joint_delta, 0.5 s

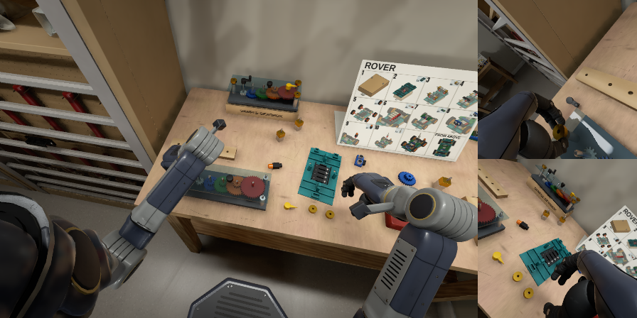R joints -24 3 38 125 16 -94 -24, 399 -219 144, 0 0 -100, 97 26 0, 36, tips 15 21 124, 24 72 126, 6 72 125, -10 40 66, -21 39 59. L joints 40 21 -62 102 -20 -112 85, 436 257 88, 0 0 -100, -31 -95 0, 17, tips 15 -31 124, 24 -63 124, 7 -64 125, -10 -43 56, -22 -42 51. Torso joints 654. Base. Head 12 55. Camera 103 15 684, 56 12 -82, 21 -98 0

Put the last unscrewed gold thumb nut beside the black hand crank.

Rt500499500i500500500r500500500l500500500 L497509505511506489488485t500488497i499504499m500506498r500501501l500500500 B500500500 E500500
